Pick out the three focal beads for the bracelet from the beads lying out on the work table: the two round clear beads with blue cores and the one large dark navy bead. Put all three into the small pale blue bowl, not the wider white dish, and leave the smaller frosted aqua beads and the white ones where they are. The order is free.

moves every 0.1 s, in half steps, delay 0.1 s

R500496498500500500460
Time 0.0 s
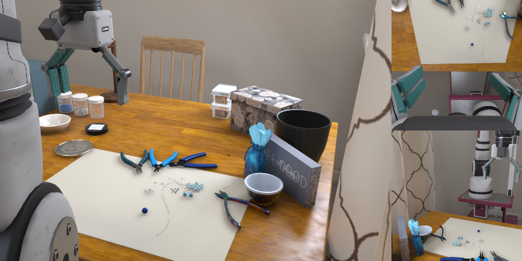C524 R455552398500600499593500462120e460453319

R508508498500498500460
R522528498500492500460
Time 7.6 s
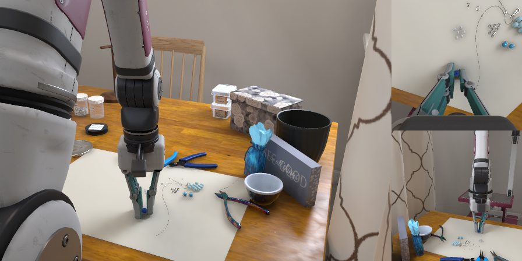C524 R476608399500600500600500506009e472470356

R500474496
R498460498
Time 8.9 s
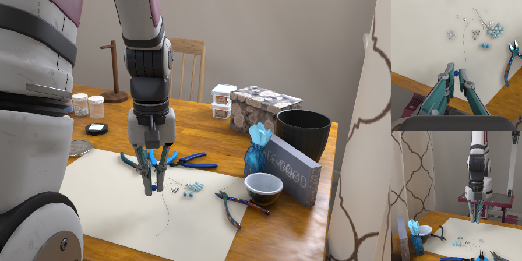C524 R483595401500600500599500514009e473464346

R600488523500466498500
R602490525502464498500
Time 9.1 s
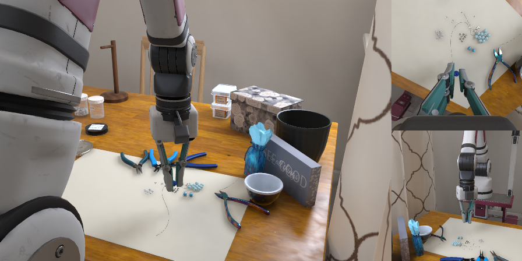C524 R493594403500600500597500526009e478465347

R604492525502464500500
R602494525500466500500
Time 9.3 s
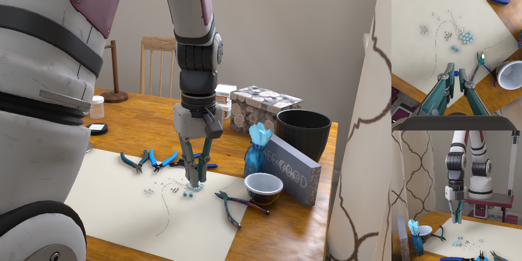C524 R504593406500600500592500539009e485467348

R604498525500466498500
R602500523500466498500
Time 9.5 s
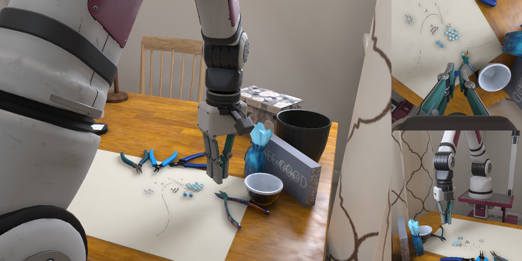C524 R516593409499600500586501551009e492470349

R592500521500466498500
R578500519502466498500
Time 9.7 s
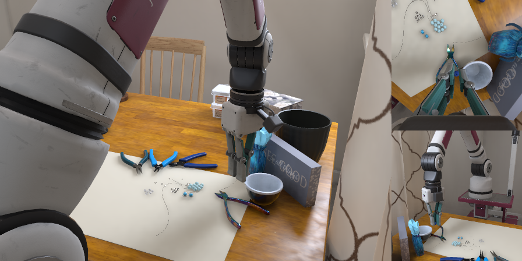C524 R527594412500600499579501561009e498474350

R558500513502472498500
R538500508500482500500
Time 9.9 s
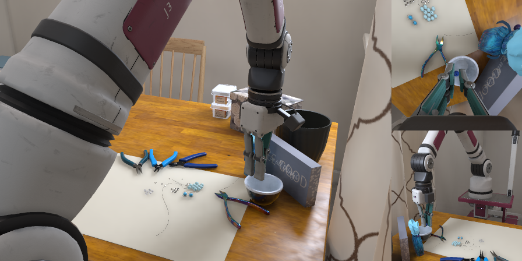C524 R536594414500600500569500572009e506478350

R518498504500490500500
R504498500
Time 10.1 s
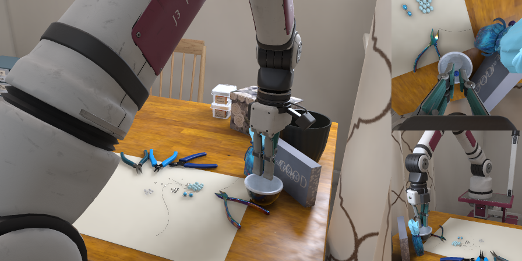C524 R539594414500600500566501575009e507479351

hold
hold
hold
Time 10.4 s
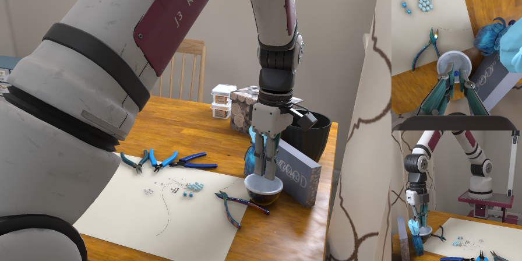C524 R539594414500600500566500575009e508480351

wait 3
R496510500
R496526500
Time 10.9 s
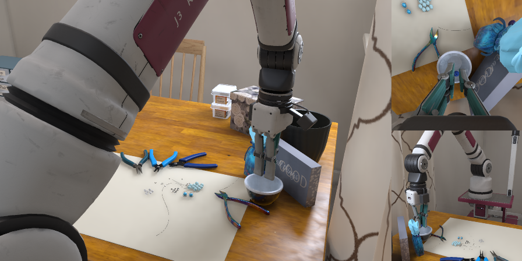C524 R539595415500600500566500575009e508480351

R496540498
R498544498
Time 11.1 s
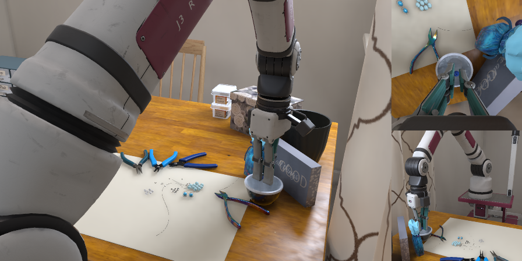C524 R538599415500600500566500575009e508481352

R500534498
R500518498500500498515
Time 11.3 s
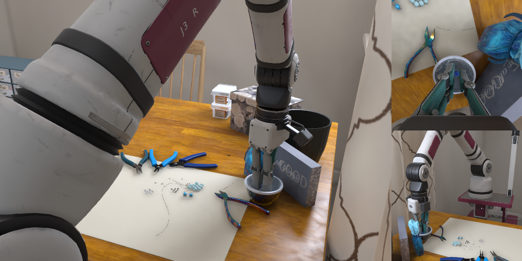C524 R538604415500600500566500575009e510484354

R500504498500500498505
hold
